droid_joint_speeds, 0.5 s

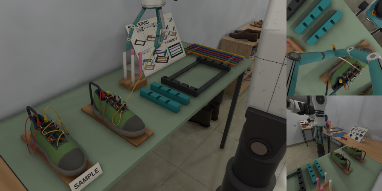R joints 111 53 -109 126 101 -85 -33, 462 -212 1104, -6 -5 -100, -23 97 -4, 64, tips 0 -3 199, 5 3 199, -93 53 196. Torso joints 476. Camera -10 487 1419, 51 -67 -54, -80 -61 1

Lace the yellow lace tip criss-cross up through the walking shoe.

[0.23, -0.06, 0.10, -0.21, 0.32, -0.27, -0.05, 0.64, 0.000, 0.000, 0.000, 0.000, 0.000, 0.000, 0.000, 0.000, 0.000, -0.007]
